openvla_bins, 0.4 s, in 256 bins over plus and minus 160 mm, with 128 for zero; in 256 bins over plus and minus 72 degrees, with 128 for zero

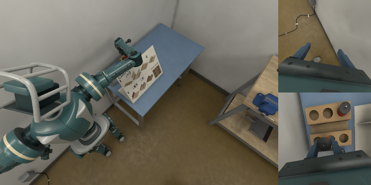R -118 -352 1287, 20 21 96, 80 52 -28, 39. L -797 525 1213, -33 40 86, -14 -92 38, 90. Base. Camera 1975, -2 -43 -90

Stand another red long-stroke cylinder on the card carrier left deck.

188 90 151 134 134 137 77 128 128 128 128 128 128 209 128 128 128
